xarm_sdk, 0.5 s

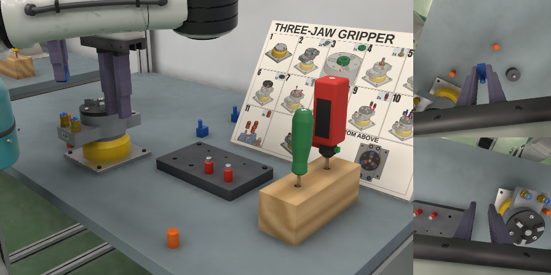R 323 -41 144, -1 0 -100, -32 95 0, 26. L 302 298 148, 2 1 -100, 59 81 2, 17. Base. Camera 53 -853 414, 46 81 -37, 86 -50 -3
right.set_servo_cartesian([323.0, -41.3, 144.0, 179.8, -0.3, -161.3])
right.set_gripper_position(175)
left.set_servo_cartesian([301.8, 298.3, 147.7, 179.1, 0.7, 143.8])
left.set_gripper_position(115)
base.move(0.0, 0.0, 0.0)

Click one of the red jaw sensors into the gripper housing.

right.set_servo_cartesian([375.5, -95.4, 133.8, 179.8, -0.2, -162.9])
left.set_servo_cartesian([301.7, 298.3, 147.6, 179.1, 0.6, 143.8])
left.set_gripper_position(0)
base.move(-0.1, 0.0, 0.0)
